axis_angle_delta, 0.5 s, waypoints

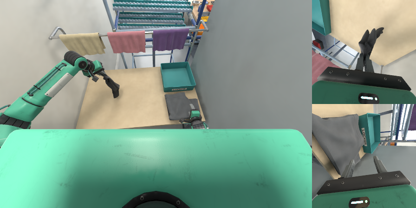R 443 -256 202, 87 -5 -50, 50 5 86, 60. L 633 363 366, 44 -12 -89, -33 90 -29, 6. Base. Head 0 62. Camera 118 1 900, 47 0 -88, 0 -100 0

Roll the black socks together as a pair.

right position: 1.7 2.4 1.7; rotation: -0.16 -0.69 0.71 3.7
left position: 1.0 -1.9 1.5; rotation: 0.33 -0.33 -0.89 17.5; gripper: 0.3
base: 0.0 0.0 0.0
head: -0.1 0.0
